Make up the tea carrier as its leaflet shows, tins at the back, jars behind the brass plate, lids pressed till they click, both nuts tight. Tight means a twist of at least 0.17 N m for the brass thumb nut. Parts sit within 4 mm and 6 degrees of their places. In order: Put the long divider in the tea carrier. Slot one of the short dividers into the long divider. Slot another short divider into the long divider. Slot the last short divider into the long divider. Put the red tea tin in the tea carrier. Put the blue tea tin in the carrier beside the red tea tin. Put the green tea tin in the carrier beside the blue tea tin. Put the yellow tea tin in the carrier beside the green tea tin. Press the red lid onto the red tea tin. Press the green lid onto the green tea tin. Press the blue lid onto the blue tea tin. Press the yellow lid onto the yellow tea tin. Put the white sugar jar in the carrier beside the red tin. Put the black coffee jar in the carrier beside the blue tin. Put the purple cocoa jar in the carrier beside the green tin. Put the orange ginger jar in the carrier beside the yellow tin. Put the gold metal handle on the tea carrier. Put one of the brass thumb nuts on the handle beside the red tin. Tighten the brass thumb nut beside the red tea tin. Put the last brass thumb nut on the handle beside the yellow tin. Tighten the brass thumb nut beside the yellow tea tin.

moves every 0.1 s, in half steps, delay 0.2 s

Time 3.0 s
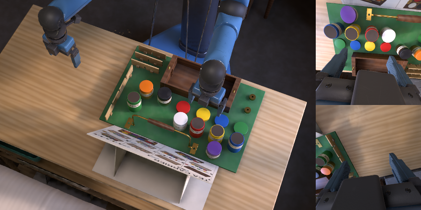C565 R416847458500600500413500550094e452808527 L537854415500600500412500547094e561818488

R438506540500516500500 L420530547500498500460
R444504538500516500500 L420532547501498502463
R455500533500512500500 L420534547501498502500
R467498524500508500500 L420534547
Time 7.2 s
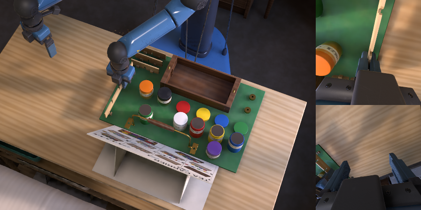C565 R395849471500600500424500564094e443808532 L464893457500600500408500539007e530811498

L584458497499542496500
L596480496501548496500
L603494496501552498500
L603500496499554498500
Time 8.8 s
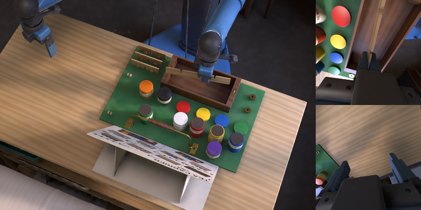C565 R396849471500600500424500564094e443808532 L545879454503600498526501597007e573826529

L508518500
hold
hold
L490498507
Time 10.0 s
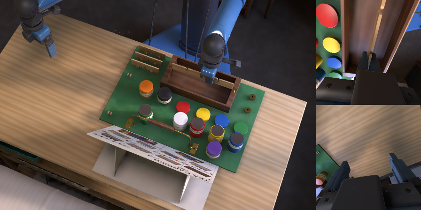C565 R396849471500600500424500564094e443808532 L547885456505600498539500592007e574825532

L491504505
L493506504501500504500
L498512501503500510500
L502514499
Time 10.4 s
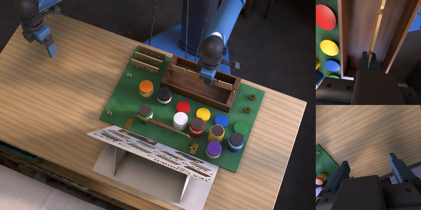C565 R396849471500600500424500564094e443808532 L546888457505600498539500592007e575825532

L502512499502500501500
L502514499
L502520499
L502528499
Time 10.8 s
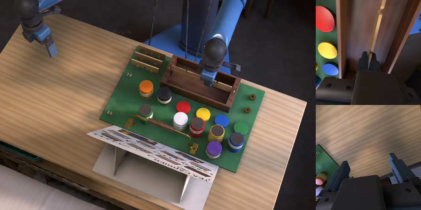C565 R396849471500600500424500564094e443808532 L546891457500600500539500592007e574825531

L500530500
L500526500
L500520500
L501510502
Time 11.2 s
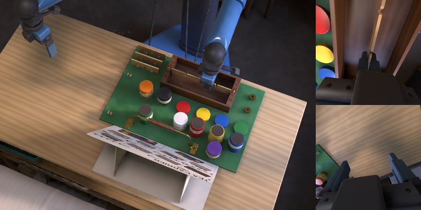C565 R396849471500600500424500564094e443808532 L546896457500600500538500592007e574826531

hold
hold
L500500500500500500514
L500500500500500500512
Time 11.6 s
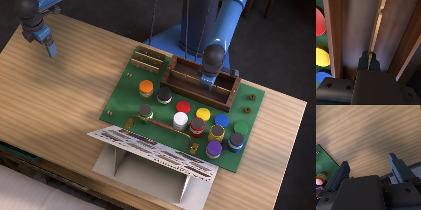C565 R396849471500600500424500564094e443808532 L546899457500600500538500592007e574826530

hold
hold
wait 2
L500490500500500500509
L500472500
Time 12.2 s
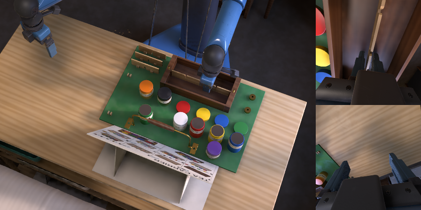C565 R396849471500600500424500564094e443808532 L546899457500600500538500592019e574826530

L495454504
L484436509
L464436514
L441452520
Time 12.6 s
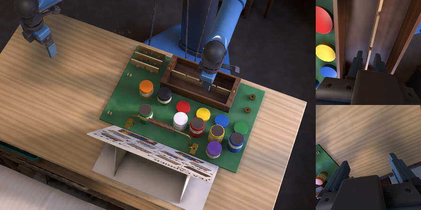C565 R396849471500600500424500564094e443808532 L545892457500600500538500592028e574825531

L423472528
L413488532
L410498533
L408500534
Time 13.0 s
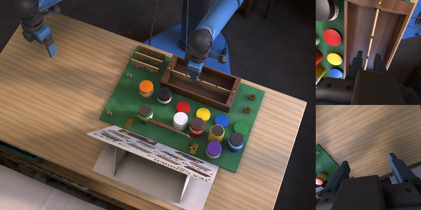C565 R396849471500600500424500564094e443808532 L531882462501600499538500592028e575826530

L406500534
L408502534
L412502533
L417502531
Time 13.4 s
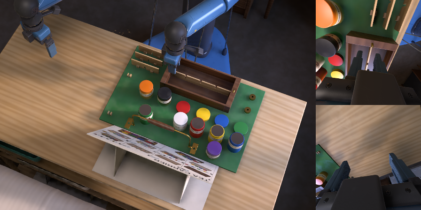C565 R396849471500600500424500564094e443808532 L511882469501600499538500592028e571826524

L432504525
L455506517
L475506509
L490502503
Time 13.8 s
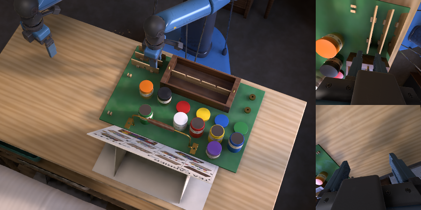C565 R395849471500600500424500564094e443808532 L494883475501600500538500592028e562825518

L498500501
hold
hold
L499516502
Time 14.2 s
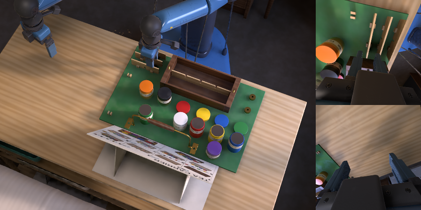C565 R396849471500600500424500564094e443808532 L492884476500600500538500592028e560825518

L499534502
L498546501
L500552500501500502500
L500546500
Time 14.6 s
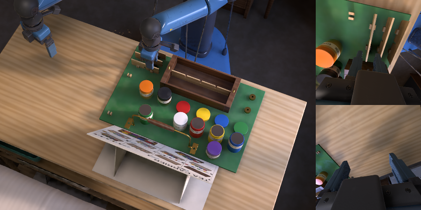C565 R396849471500600500424500564094e443808532 L492889476501600500538500592028e560825518

L500532500
L500514500
L501504502
hold
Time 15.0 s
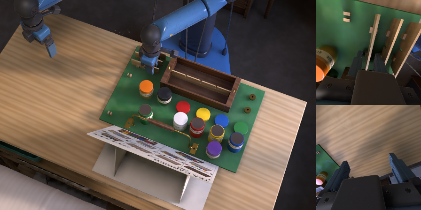C565 R396849471500600500424500564094e443808532 L492898476500600500538500592028e559825517

L500500500500500500472
hold
L500498500
hold
hold
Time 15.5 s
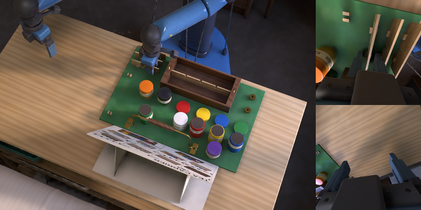C565 R396849471500600500424500564094e443808532 L492898476500600500538500592028e559825517

hold
hold
hold
L500480500
L502456499
